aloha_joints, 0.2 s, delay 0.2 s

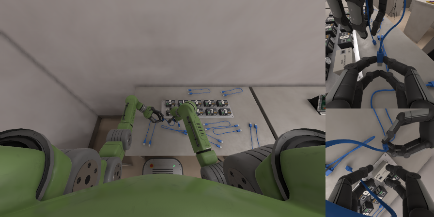R joints -14 -52 85 60 34 -84 -9, 452 -68 130, 32 24 -92, 63 67 39, 27, tips 18 -22 147, 18 21 146, -18 21 146, -18 -21 146. L joints 2 2 38 35 93 -123 18, 438 16 78, -29 -77 -57, -94 35 1, 8, tips 18 12 146, 18 -12 146, -18 -5 145, -18 5 145. Torso joints 821. Base. Head 0 60. Camera 100 0 850, 49 0 -87, 0 -100 0
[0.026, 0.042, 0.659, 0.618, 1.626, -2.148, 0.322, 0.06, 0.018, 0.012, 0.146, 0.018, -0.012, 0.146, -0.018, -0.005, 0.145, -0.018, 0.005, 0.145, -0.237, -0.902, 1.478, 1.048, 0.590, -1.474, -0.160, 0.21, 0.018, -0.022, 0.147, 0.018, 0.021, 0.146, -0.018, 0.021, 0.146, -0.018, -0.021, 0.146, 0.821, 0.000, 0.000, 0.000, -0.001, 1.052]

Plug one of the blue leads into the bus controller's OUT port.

[0.025, 0.038, 0.661, 0.624, 1.617, -2.141, 0.325, 0.00, 0.018, -0.002, 0.140, 0.017, 0.009, 0.136, -0.018, 0.013, 0.136, -0.018, -0.013, 0.136, -0.334, -0.958, 1.333, 1.215, 0.460, -1.155, -0.486, 0.21, 0.018, -0.022, 0.146, 0.018, 0.021, 0.146, -0.018, 0.021, 0.146, -0.018, -0.021, 0.146, 0.821, 0.000, 0.000, 0.000, -0.003, 1.053]
